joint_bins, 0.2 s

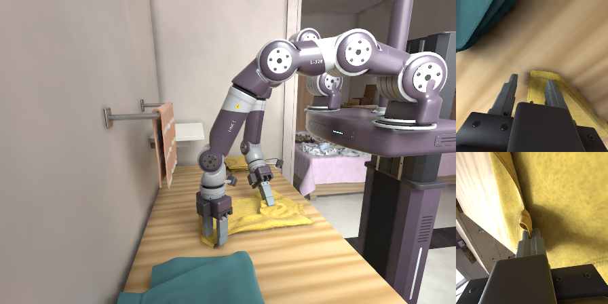R joints -2 35 82 55 71 44 -78, 318 -31 815, -15 65 -75, 15 -73 -67, 4. L joints -9 70 12 70 0 28 44, 523 118 813, 0 0 -100, 58 -82 -1, 48. Torso joints 793. Base. Camera 567 709 1212, -14 -95 -26, -99 15 -3

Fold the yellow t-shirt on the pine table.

128 128 128 128 128 128 128 2 128 136 127 121 129 129 128 129 128 128 128 128
